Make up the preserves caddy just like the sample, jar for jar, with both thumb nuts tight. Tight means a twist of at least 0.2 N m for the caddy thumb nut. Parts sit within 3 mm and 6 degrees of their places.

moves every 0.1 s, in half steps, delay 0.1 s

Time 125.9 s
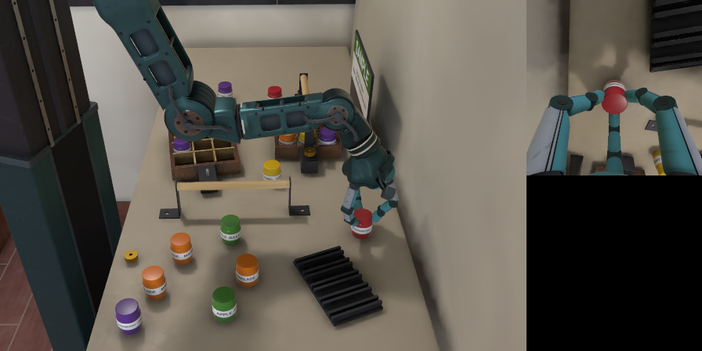C537 R548689471500600500404500526031t500475651i522513652m481511652e465632476

R493452509
R481444531500498500500
R467446553500494500500
R451458574500494502500
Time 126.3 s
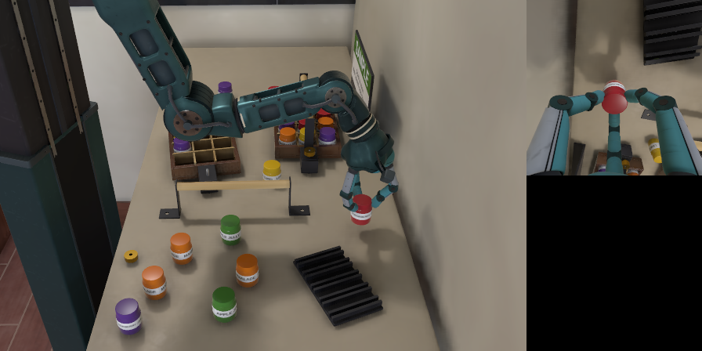C537 R547679474500600500403500526031t500475651i522513652m481511652e464632477

R440470585500494502500
R432482587500492500500
R429492582502492500500
R427498576502494502500
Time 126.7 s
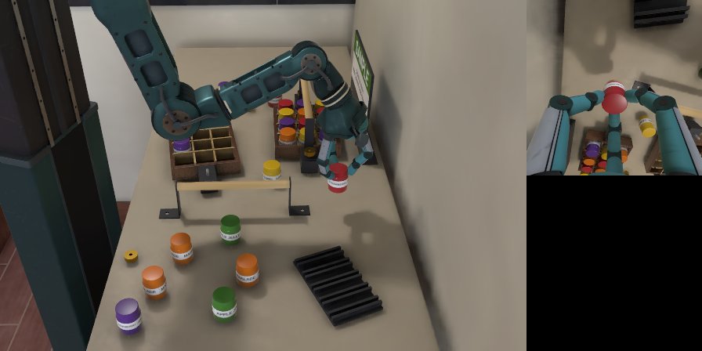C537 R535672491501600499402501521031t500475651i522513652m482511652e456635480

R425500574500494502500
R423500574500492502500
R420500571502492502500
R418498569502492500500
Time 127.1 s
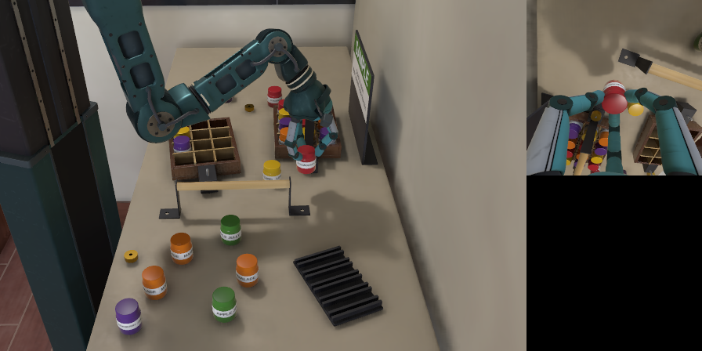C537 R518672507500600499401500516031t500475651i522513652m482511652e446637481

R416498565500492500500
R412500563500492502500
R409500558502492502500i463479473m537480472
R409500554502494502500m537480472
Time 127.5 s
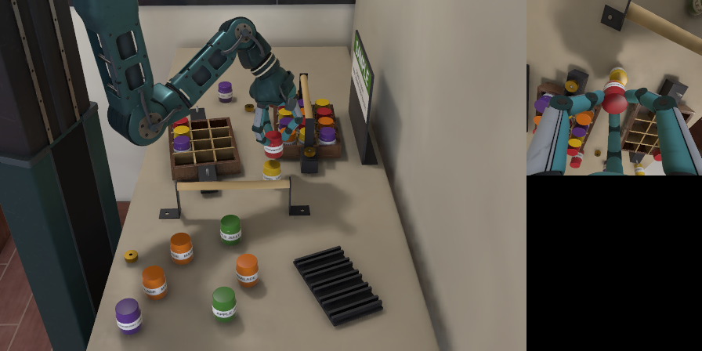C537 R500672521501600499400501510031t500475651i522513652m482511652e439637479

R409500552500492502500m537480472
R408502548500492502500m537480472
R406504544502492502500m537480472
R410504538502492502500i463479473m537480472
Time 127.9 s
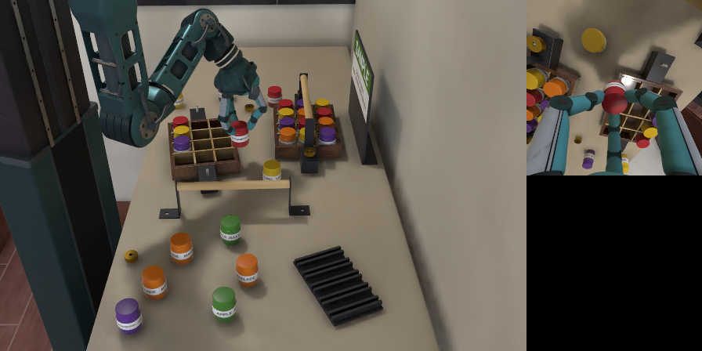C537 R480672532501600500400501504031t500475651i522513652m481511652e436637477

R417506535500492502500m537481472
R433510526500494502500m537481472
R454512516m537481472
R477514508m537481472
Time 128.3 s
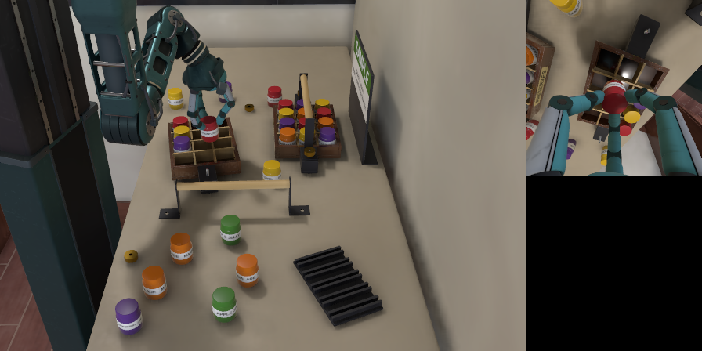C537 R463673539501600500400501499031t500475651i522513652m481511652e436637477

R494514503m537481472
R500512502500498502500m537481472
R500508500m537481472
Rm537481472
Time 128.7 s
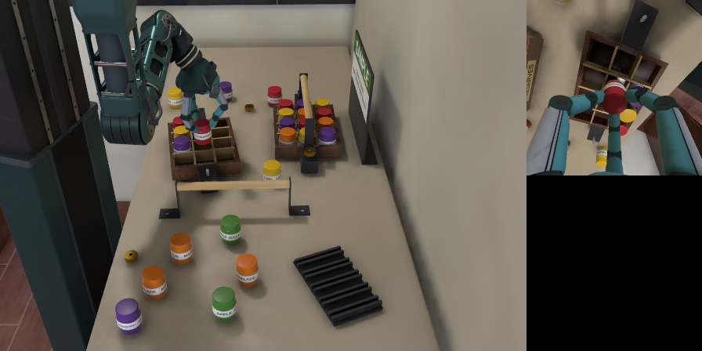C537 R460676540500600500400500498031t500475651i522513652m481511652e435637477

Rm537481472
Rm537481472
Rm537481472
R500500500m537481472
R500506500m537481472
R498516500m537481472
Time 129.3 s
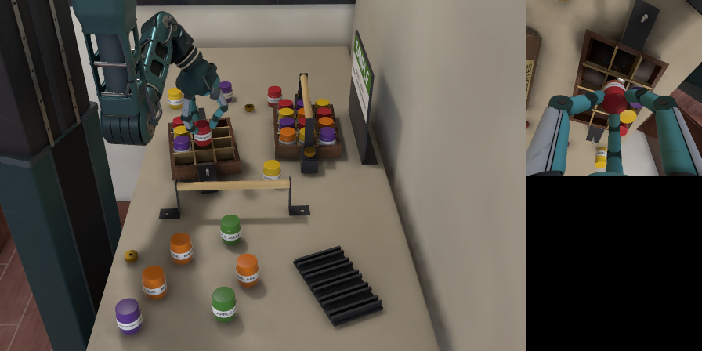C537 R460677540500600500400500498031t500475651i522513652m481511652e435637476

R496524500m537481472
R496528500m537481472
R498528500m537481472
R498528500m537481473
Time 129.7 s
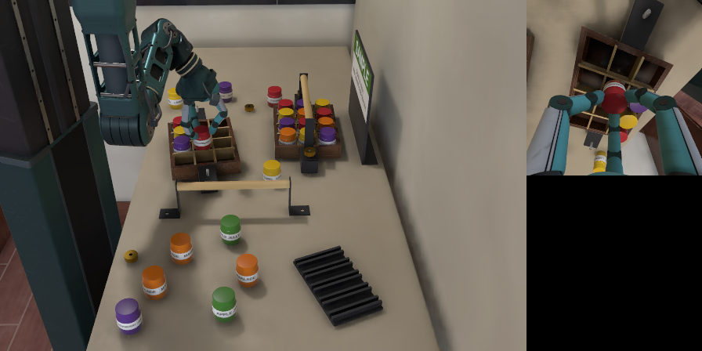C537 R459681540500600500400500498031t500475651i522513652m481511652e435637475

R498522498m537481473
R500512500m537481473
R500504500m537481472
Ri463479473m537482473
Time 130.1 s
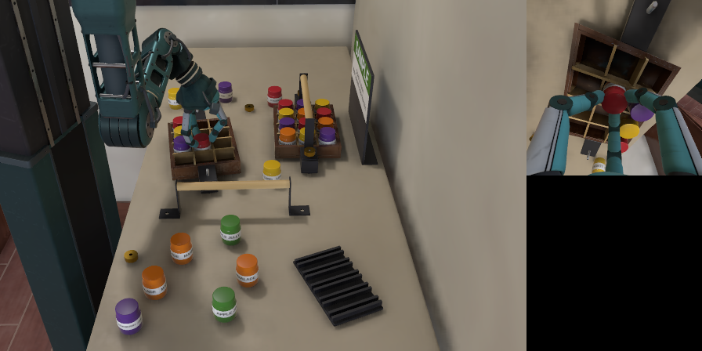C537 R459686540500600500400500498031t500475651i522513652m481511652e435637474

R500500500m537482473
Ri463479473m537482473
Rt500522489i470484482m530485481
R500498500t500508497i489494496m511495496
R500496500t500499500i500500501m500500501
R502494500t500499500i501501500m499500500
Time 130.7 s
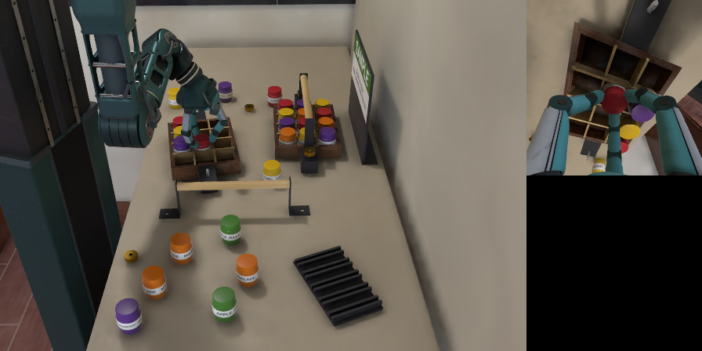C537 R459686540500600500400500498033t500474651i523513652m481511653e435637474

R502490500t500499499i501501499m499501499
R500478502t500499500i501501499m499501499
R500468500t500495500i504502499m494503499
R500458498500502500500t500487501i510506500m487508500
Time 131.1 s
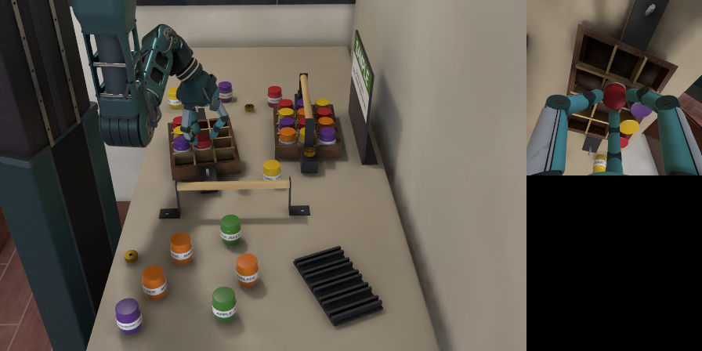C537 R459683540500600500400500498037t500472651i525514652m479512652e435637475

R505452490500504500500t500487501i510506500m486508500
R525448470500508500500t500492500
R545452448500516500500t500497500
R558464429500520500500
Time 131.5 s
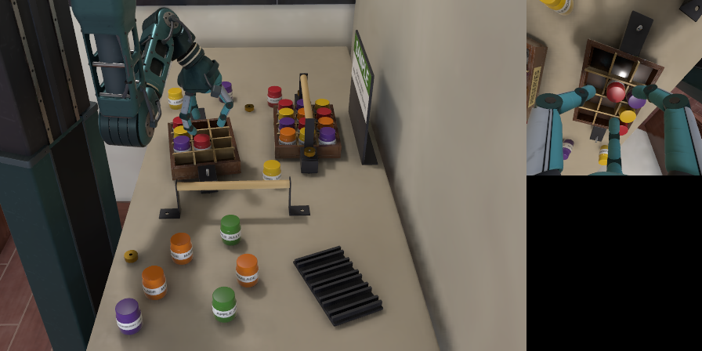C537 R463672536500600501400500502064t500459652i535520652m465520652e435637475

R561478417498522500500
R560488409498524500500
R556494404498524500500
R548498404498522498500
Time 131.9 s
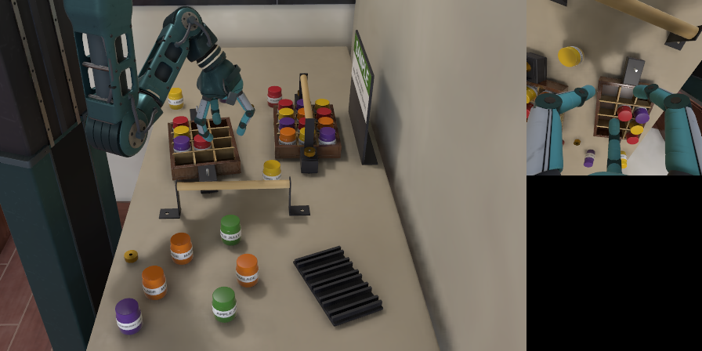C537 R476668518499600501402499519065t500459652i535520652m464521652e432637468

R542498403498522498500
R541500401500522498500
R539502399498524498500
R533504398498524498500
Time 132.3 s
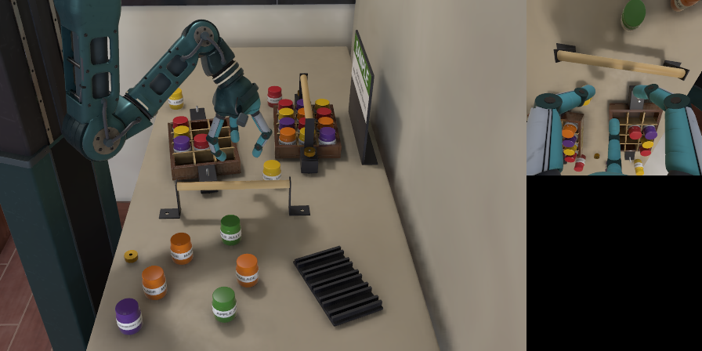C537 R485668497499600501406499535065t500459652i535520652m464521652e423636464

R527502396498522500500
R521500395498522500500
R517498395498524498500
R513500393498524498500
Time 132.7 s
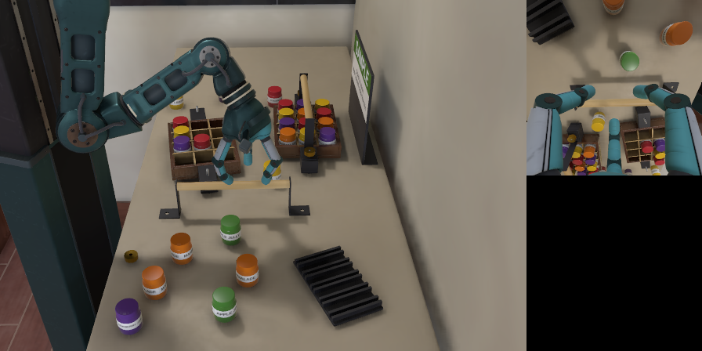C537 R490668475499600501414499551065t500459652i535520652m464521652e416635470

R509504392498522500500
R505510392498524500500
R501516394496524500500
R494526405496522500500
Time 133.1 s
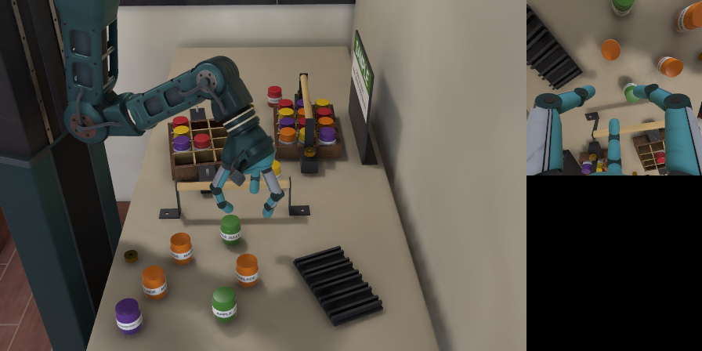C537 R492669453499600501424499565065t500459652i535520652m464521652e419636479

R491538419498518500500
R492542447498512500500
R494540473
R497532490498502500500
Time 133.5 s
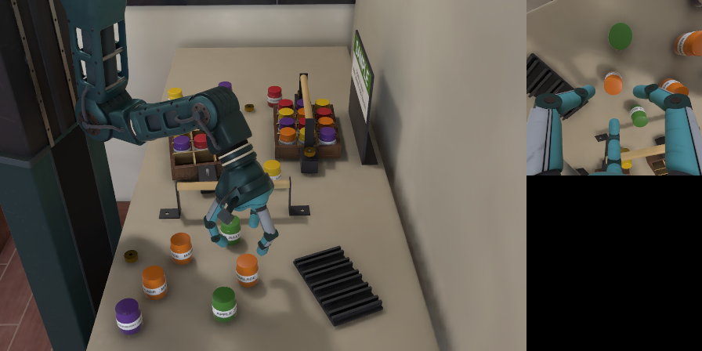C537 R490676438499600501432499573065t500459652i535520652m464521652e424636482

R500522498
R500514502
R500508502
hold
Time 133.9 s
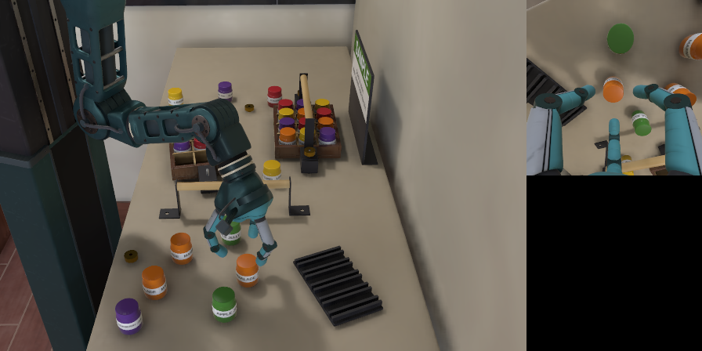C537 R490681437500600500432500573065t500459652i535520652m464521652e423636483

hold
hold
R504518502t500504500i496498500m504498500
R506534503
R504538500t500504500m504498500
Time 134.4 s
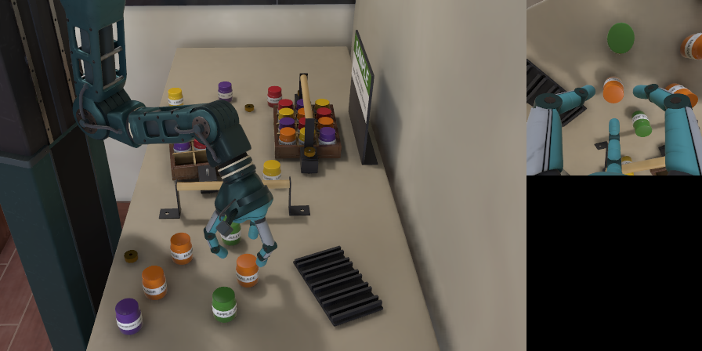C537 R490682438500600500432500573064t500460652i535520652m465520652e422636483

R502532498t500504500i497498500m504498500
R500522498t500504500i497498500m504498500
R500510500t500504500i497498500m504498500
Rt500504500i497498500m504498500
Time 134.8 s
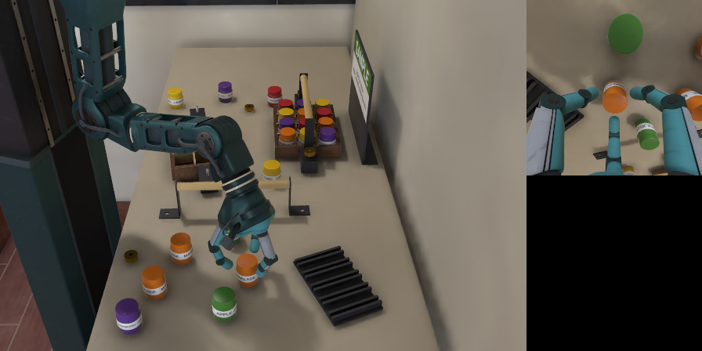C537 R491689437499600500432500573053t500465652i530518652m470518652e422636483

Rt500504500i497498500m504498500
R500500500t500504500i497498500m504498500
Rt500504500i497498500m504498500
Rt500504500i497498500m504498500
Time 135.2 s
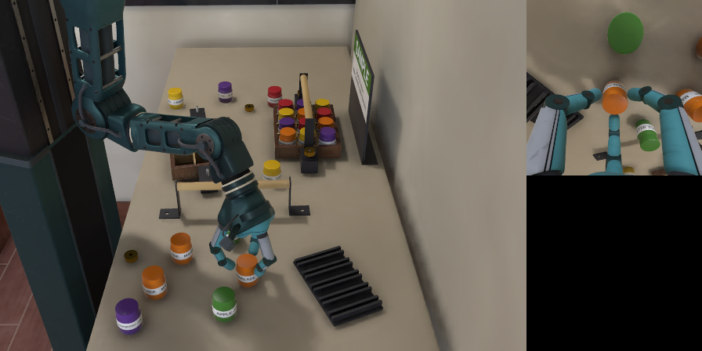C537 R491689438500600500432500573044t500470652i527516652m474515652e422636483

Rt500504500i497498500m504498500
Rt500504500i497498500m504498500
Rt500501500i501501500m504498500
Rt500505498i494496498m506496497
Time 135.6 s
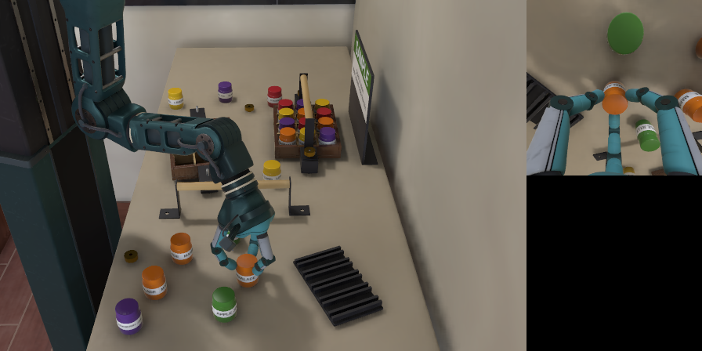C537 R491689438500600500432500573036t500474652i524514652m478513653e422636483

Rt500517492i479488489m521488488
Rt500523489i472484484m527484483
hold
Rt500521490m525486485
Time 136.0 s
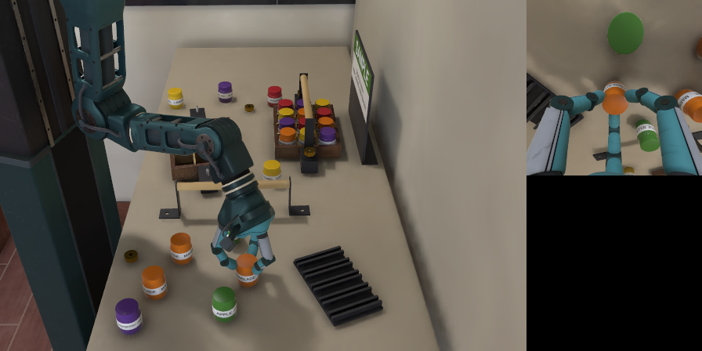C537 R491689438500600500432500573032t500476651i523513651m480511651e422636483

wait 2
R500492500
R500482500
R500466502
R502448504500498500500
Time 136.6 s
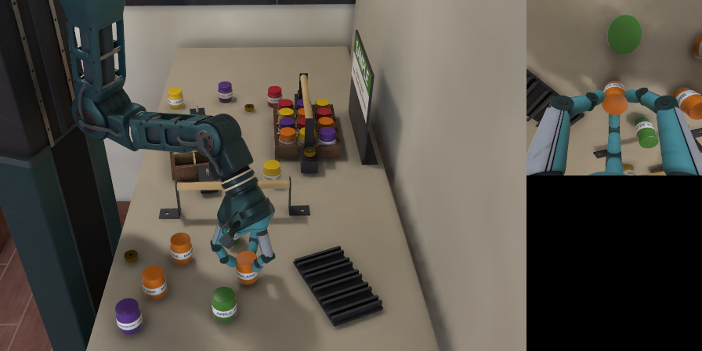C537 R491687438500600500432500573032t500476651i523513651m480511651e422636483

R506426519500494500500t500522489i472483484m526485484
R511414537500490500500t500525487i469481480m530483480
R515420563500486500500t500528485i466480477m533481477
R515436584502480500500t500529483i465479475m534481475
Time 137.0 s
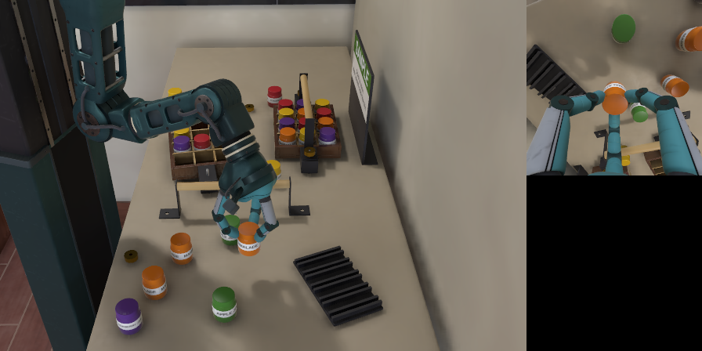C537 R493671443500600499428500570032t500476651i523513651m480511651e423636481

R514460600502476500500i465479475
R511478609502476502500i465479475
R506490613502476502500
R502494615502476500500
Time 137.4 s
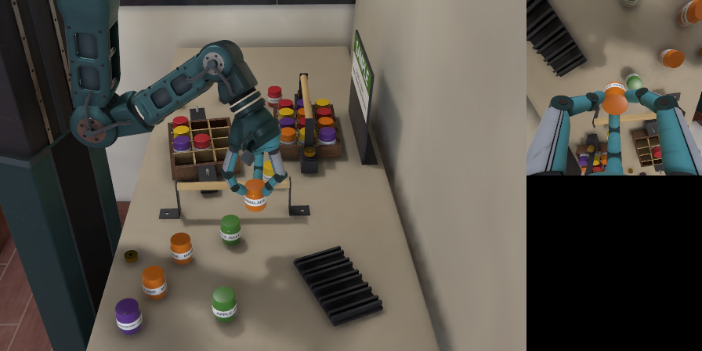C537 R495663465500600499418500557031t500477651i523513651m481511651e422636476

R496496614502476500500
R490498614502474500500
R482500615502474500500
R478502615502476500500
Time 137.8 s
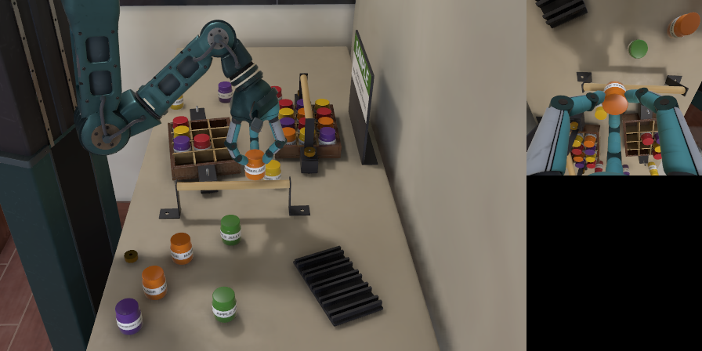C537 R493663489500600499409500541031t500476651i523513651m481511651e425636471

R474502612502476500500
R470500610502476502500
R465502607502476502500
R461504603502476502500
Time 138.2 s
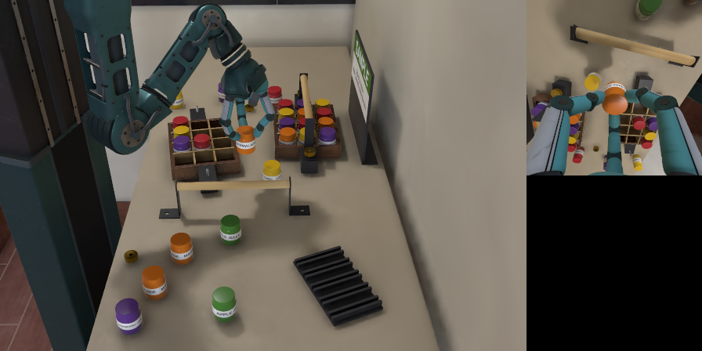C537 R487663512500600499403500524031t500476651i523513651m481511651e432637472

R455510603502476500500
R449518598502476500500t500529484i465478475
R450530588502478502500i465478475
R457540575502480502500i465478475
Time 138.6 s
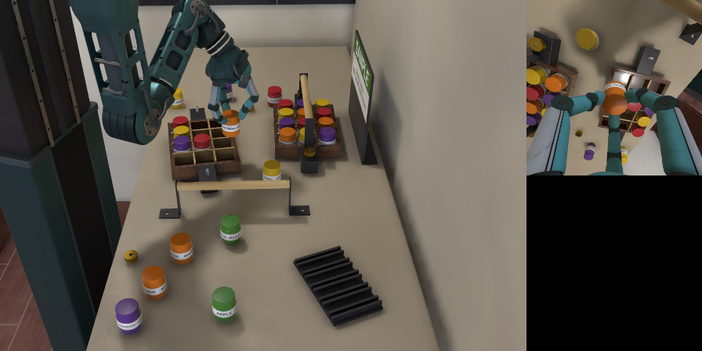C537 R477666533500600499400500507031t500476651i523513651m481511651e437637479

R472544550502488500500i465478475
R484542525502494500500i465478475
R493532507i465478475
R498520500i465478475m534481476
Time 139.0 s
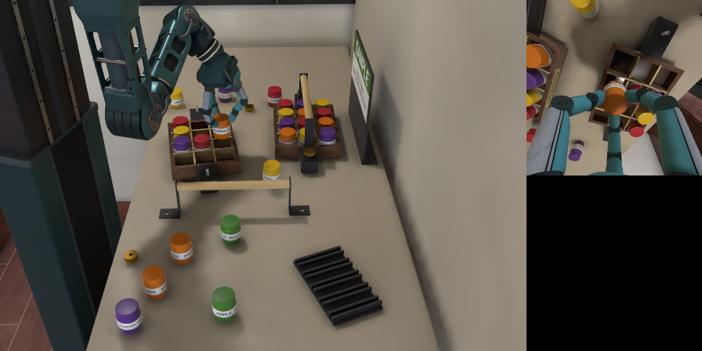C537 R472674542500600500400500499031t500476651i522513651m481511651e437637482

R500512498i465478475m534481476
R500508500i465478475m534481476
Ri465478475m534481476
Ri465478475m534481476
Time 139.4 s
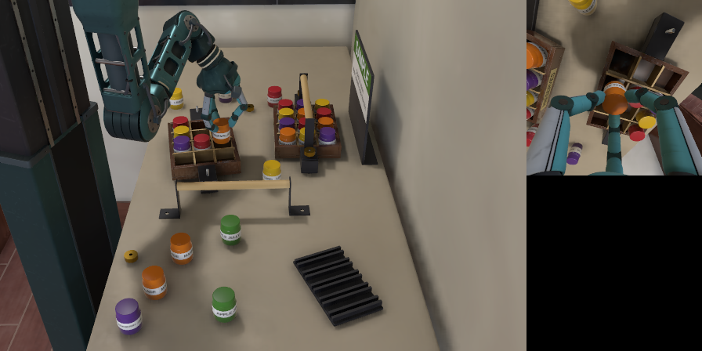C537 R471677542500600500400500499031t500476651i522513651m481511651e437637480

Ri465478475m534481476
Ri465478475m534481476
Ri465478475m534481476
R502504500498500500500i465478475m534481476
R504512500i465478475m534481476
R504520500i466478475m534481476
R502526500i466478475m534481476
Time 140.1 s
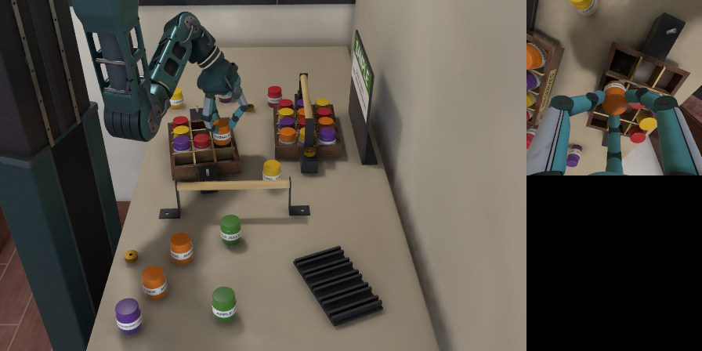C537 R472678542500600499400500499031t500476651i522513651m481511651e437637481

R500528500i466478475m534481476
R500528500i466478475m534481476
R500520498i466477475m534481476
R500512498i466477475m534481476
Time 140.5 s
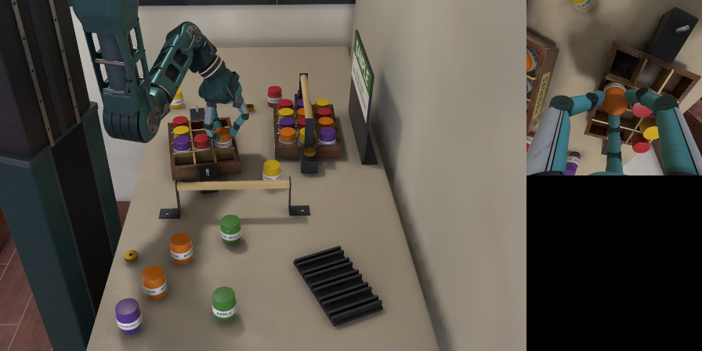C537 R472684542500600499400500499031t500476651i523513651m481511651e436637480

R500506500i466477475m534481476
R500502500i466477475m534481476
Ri466477475m534481476
Ri466477475m534481476
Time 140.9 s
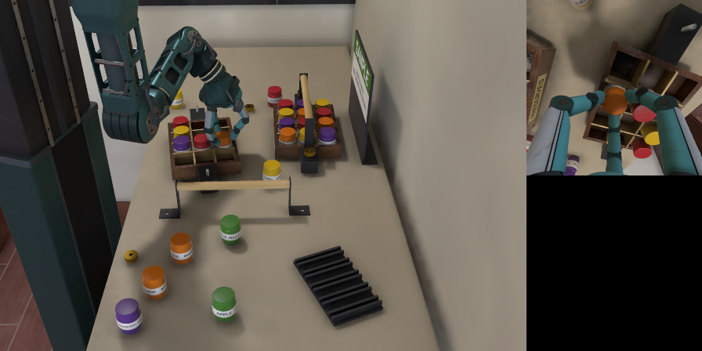C537 R472686542500600499400500499031t500476651i522513651m481511651e436637479

Rt500522489i473482483m527485484
Rt500508497i490493496m510495496
R500496500t500499500i500500501m500500501
R500494500t500499500i501501500m499500500
R500488500t500499499i501501499m499501499
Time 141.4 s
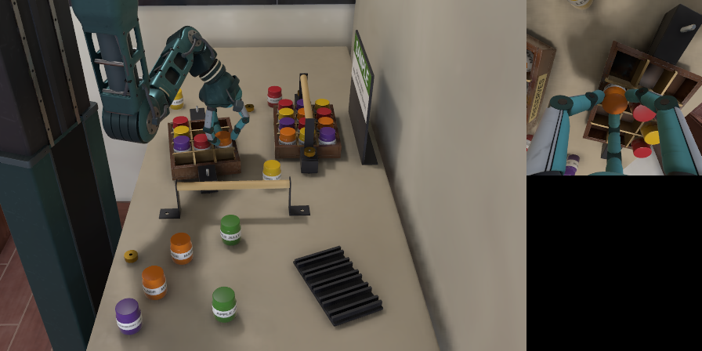C537 R472685542500600499400500499035t500474652i524514652m479512652e436637479

R500478500t500499499i501501499m499501499
R502470500t500495500i504503500m494504500
R502470500t500487501i511506501m488507501
R500472498500498500500t500487501m487507501
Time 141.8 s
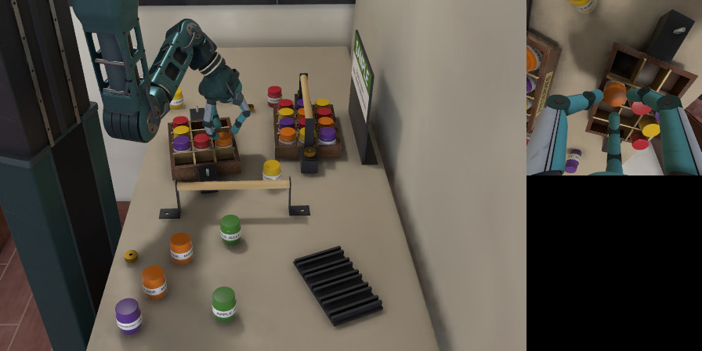C537 R472681542500600500400500499042t500471651i527515652m476514652e437637480

R500484498
hold
R500500500
hold
Rt500499500
B494500495
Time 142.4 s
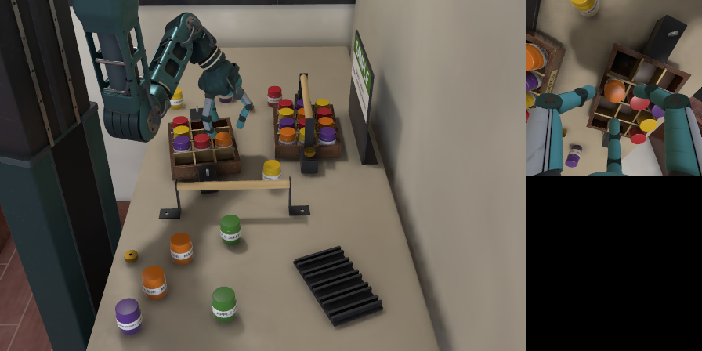C537 R472678542500600500400500498065t500459652i535520652m465520652e437637480

B483500486
B470501475
R492498501 B459501464
B449502457
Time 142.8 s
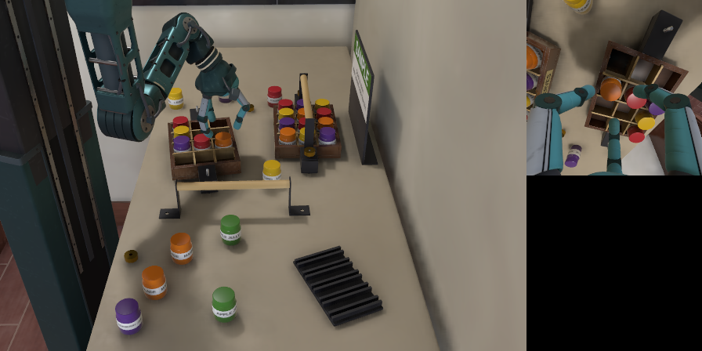C537 R469678541499600500400499501065t500459652i535520652m465520652e430637482

B442503452
B437503448
B435503448
B435503448
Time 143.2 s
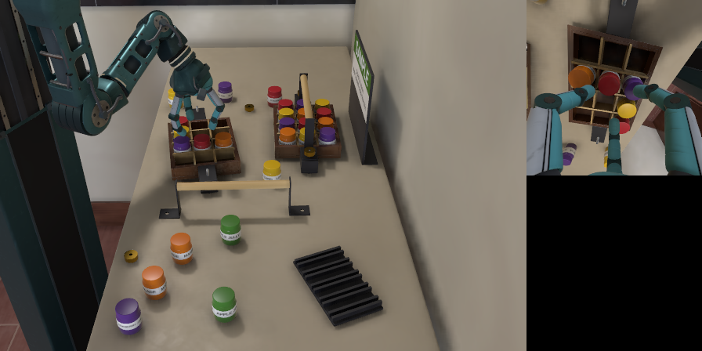C537 R454678542500600500401500515065t500459652i535520652m465520652e408637488

B437503449
B442503453
B450502459
B459502468
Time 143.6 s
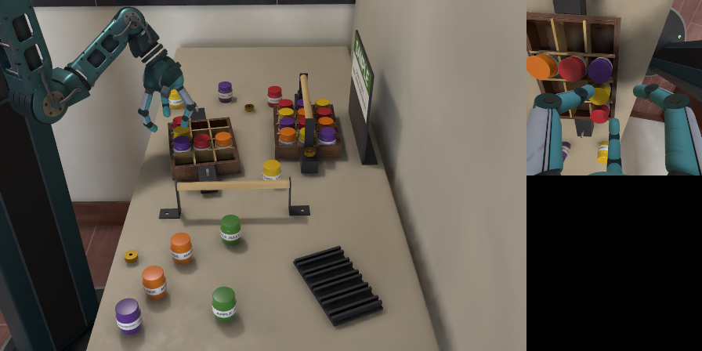C537 R437678546500600499405500530065t500459652i535520652m465520652e384637499

B471501477
B483501487
B494501498
B500501507
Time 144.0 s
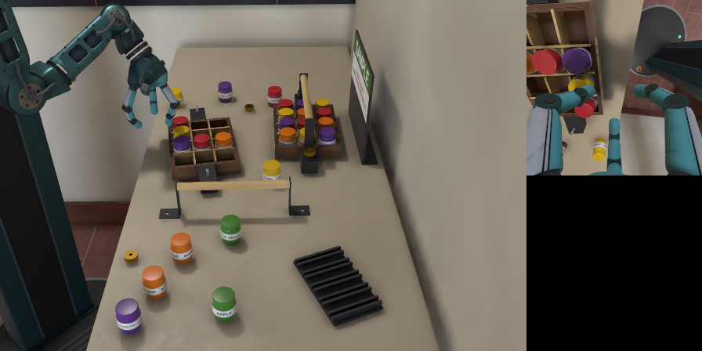C537 R429678549500600499407501537065t500459652i535520652m465520652e373637506

B503501516
R500500500502500500500 B504501525
B505501533
B506501541
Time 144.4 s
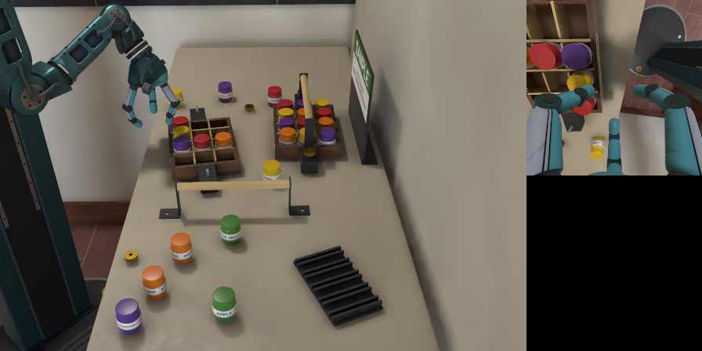C537 R429678551500600500406500533065t500459652i535520652m465520652e374637506

R500500502 B507501548
B508501555
B509501561
B509501567
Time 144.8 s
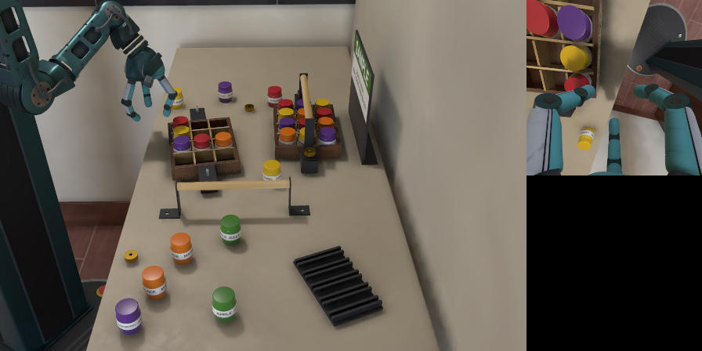C537 R425678560500600500402500520065t500459652i535520652m465520652e377637507

B510501572
B511501576
B511501579
R500500500 B511502582
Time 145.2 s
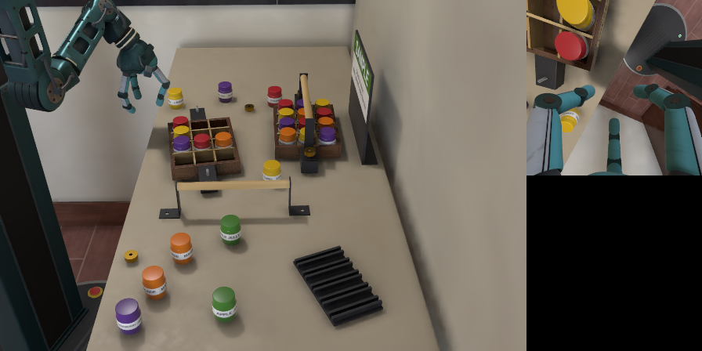C537 R418678571500600500400500498065t500459652i535520652m465520652e382637510

B511502583
B512502583
B511502581
B511502580
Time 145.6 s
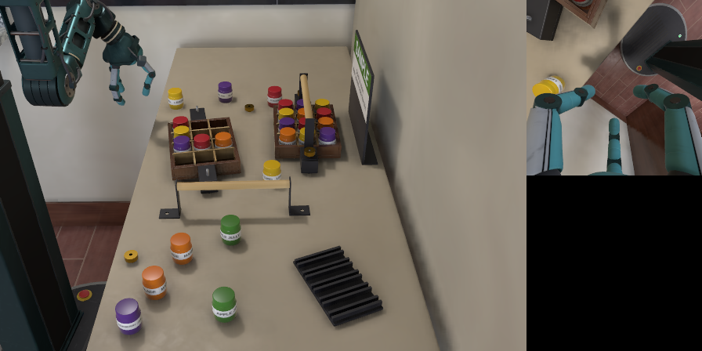C537 R406678582500600500403500474065t500459652i535520652m465520652e387637514

B511502578
B510502574
B509502569
B509502564
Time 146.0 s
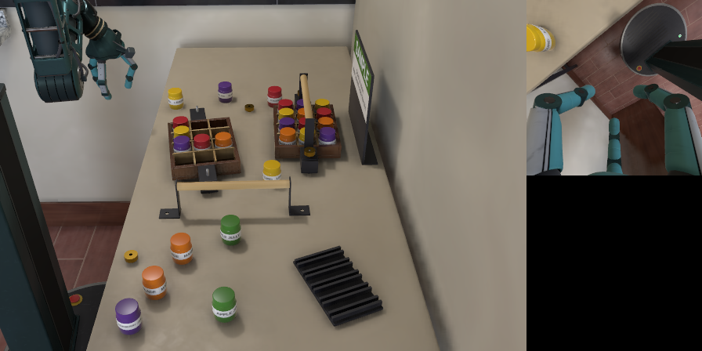C537 R393678590500600500412500452065t500459652i535520652m465520652e390637519

R500500500 B508502559
B507501552
B505501545
B504501538
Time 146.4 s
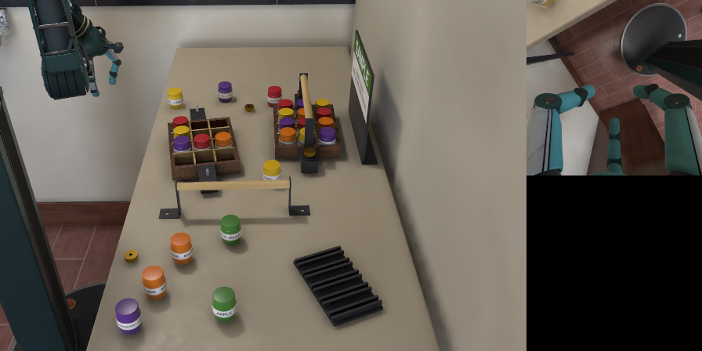C537 R383678593500600500422500437065t500459652i535520652m465520652e392637523

B503501530
B503501522
B501501512
R502500500
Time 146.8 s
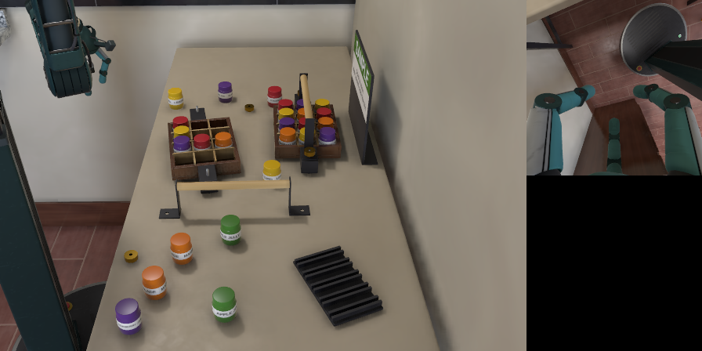C537 R377678594500600500428500431065t500459652i535520652m465520652e393637525

hold
hold
R502478498500502500500 B500500500
R510456495500506500500
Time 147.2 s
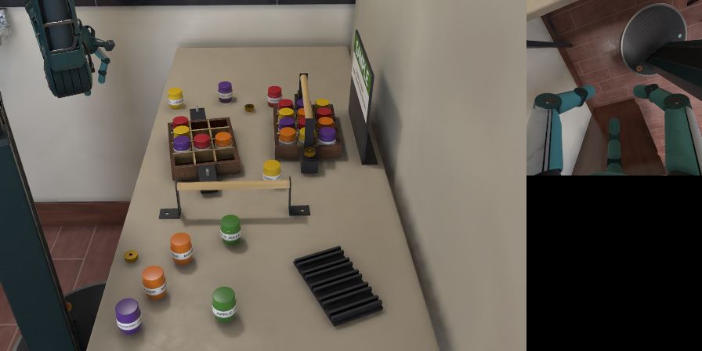C537 R377678594500600500428500430065t500459652i535520652m465520652e393637525

R537442489500514500500
R566440478500522500500
R585454465498530500500
R594474456498534500500
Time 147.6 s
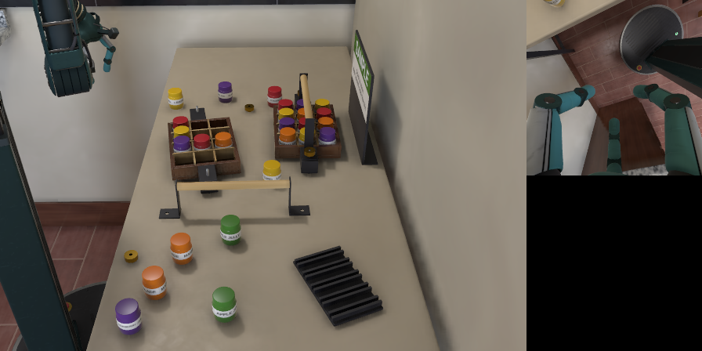C537 R384667592499600501422500437065t500459652i536521652m465520652e393637525

R597488450500536498500
R595496446500534498500
R593500440498534498500
R592500436498534498500
